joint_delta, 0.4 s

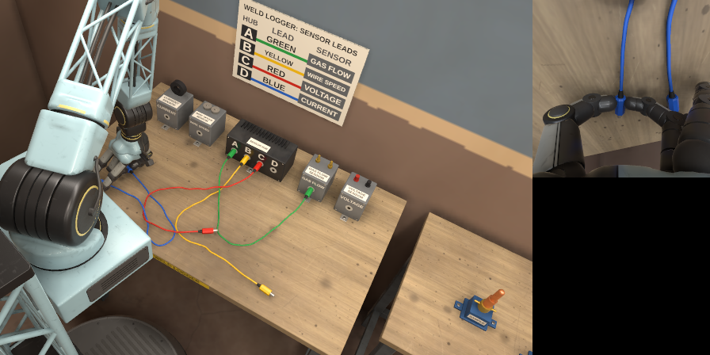R joints -31 59 8 122 -49 -2 -93, 417 339 6, -8 12 -99, -99 5 9, 10, tips 0 -19 157, 30 120 161, 0 14 159, -30 120 161. Torso joints 717. Base. Camera -102 -538 1227, 53 35 -77, 67 -73 13

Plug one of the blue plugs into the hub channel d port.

R571455560525493552496490t500517491i500487509m500473483r500488509 B500500500
